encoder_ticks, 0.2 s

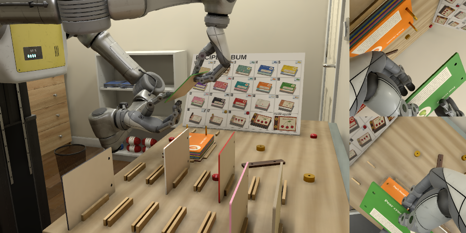R joints 85 21 -61 70 92 -99 60, 640 47 1080, -71 0 -70, 70 12 -71, 0, tips 17 42 134, 25 57 135, 7 55 135, -11 52 131. L joints 43 20 -91 95 -54 -99 -81, 571 10 1013, 71 0 70, -70 -13 70, 23, tips 15 -31 134, 25 -70 136, 6 -70 136, -11 -71 132. Torso joints 772. Base. Camera 912 -821 1198, -36 90 -25, 93 36 -4
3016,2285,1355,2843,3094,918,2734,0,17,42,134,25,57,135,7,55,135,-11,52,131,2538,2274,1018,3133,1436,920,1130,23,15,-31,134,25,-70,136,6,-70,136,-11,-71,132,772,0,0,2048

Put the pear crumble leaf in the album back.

3016,2285,1355,2843,3094,918,2734,0,17,57,129,23,50,132,6,50,133,-11,51,131,2536,2272,1023,3142,1439,923,1136,13,16,-36,134,25,-64,136,6,-64,136,-11,-65,132,772,0,0,2048
